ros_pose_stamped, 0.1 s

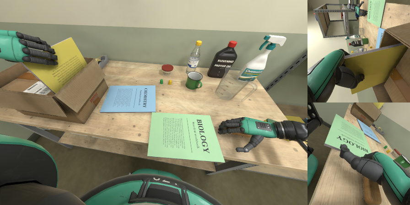R 334 -298 0, 3 26 -96, 26 93 26, 19, tips 92 66 76, 21 100 125, 3 100 125, -12 100 122, -29 98 105. L 391 437 273, 77 -11 -63, 9 99 -6, 3, tips 16 -38 124, 22 -56 126, 5 -55 125, -13 -54 121, -28 -53 109. Camera 106 14 455, 63 11 -77, 16 -99 -1
right_pose: {position: {x: 0.3341, y: -0.2981, z: 0.0002}, orientation: {x: -0.131, y: -0.983, z: -0.132, w: 0.004}}
right_gripper: {position: 0.0191}
right_thumb: {thumb_x: 0.0925, thumb_y: 0.0658, thumb_z: 0.0762}
right_index: {index_x: 0.0210, index_y: 0.1000, index_z: 0.1254}
right_middle: {middle_x: 0.0035, middle_y: 0.0999, middle_z: 0.1251}
right_ring: {ring_x: -0.0124, ring_y: 0.1005, ring_z: 0.1217}
right_little: {little_x: -0.0286, little_y: 0.0984, little_z: 0.1052}
left_pose: {position: {x: 0.3914, y: 0.4365, z: 0.2726}, orientation: {x: 0.030, y: 0.901, z: -0.045, w: 0.430}}
left_gripper: {position: 0.0029}
left_thumb: {thumb_x: 0.0157, thumb_y: -0.0378, thumb_z: 0.1235}
left_index: {index_x: 0.0225, index_y: -0.0559, index_z: 0.1257}
left_middle: {middle_x: 0.0048, middle_y: -0.0555, middle_z: 0.1246}
left_ring: {ring_x: -0.0126, ring_y: -0.0544, ring_z: 0.1207}
left_little: {little_x: -0.0279, little_y: -0.0534, little_z: 0.1094}

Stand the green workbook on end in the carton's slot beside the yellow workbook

right_pose: {position: {x: 0.3334, y: -0.2943, z: -0.0015}, orientation: {x: -0.133, y: -0.983, z: -0.125, w: 0.007}}
right_gripper: {position: 0.0171}
right_thumb: {thumb_x: 0.0930, thumb_y: 0.0665, thumb_z: 0.0762}
right_index: {index_x: 0.0211, index_y: 0.0994, index_z: 0.1255}
right_middle: {middle_x: 0.0031, middle_y: 0.0959, middle_z: 0.1248}
right_ring: {ring_x: -0.0125, ring_y: 0.1007, ring_z: 0.1217}
right_little: {little_x: -0.0279, little_y: 0.0993, little_z: 0.1044}
left_pose: {position: {x: 0.3920, y: 0.4357, z: 0.2717}, orientation: {x: 0.030, y: 0.902, z: -0.045, w: 0.429}}
left_gripper: {position: 0.0000}
left_thumb: {thumb_x: 0.0157, thumb_y: -0.0412, thumb_z: 0.1220}
left_index: {index_x: 0.0220, index_y: -0.0539, index_z: 0.1247}
left_middle: {middle_x: 0.0048, middle_y: -0.0550, middle_z: 0.1241}
left_ring: {ring_x: -0.0125, ring_y: -0.0544, ring_z: 0.1207}
left_little: {little_x: -0.0279, little_y: -0.0538, little_z: 0.1094}
